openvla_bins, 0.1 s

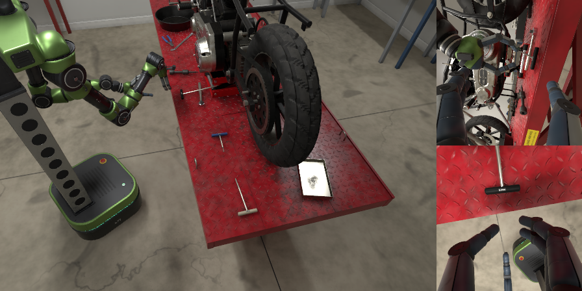R -303 -362 1745, 18 62 76, 16 75 -64, 33, tips 0 -26 145, 12 24 147, -12 24 146. L -428 -361 1748, 98 -18 5, 8 64 76, 126, tips 0 75 146, 12 -73 147, -12 -74 146. Base. Camera 1906, 2 -65 -76

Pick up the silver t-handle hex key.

140 129 135 127 127 129 67 128 128 128 128 128 128 128 128 128 128 128 128 128 128 128 255 128 128 128 128 128 128 128 128 128 128 128 128
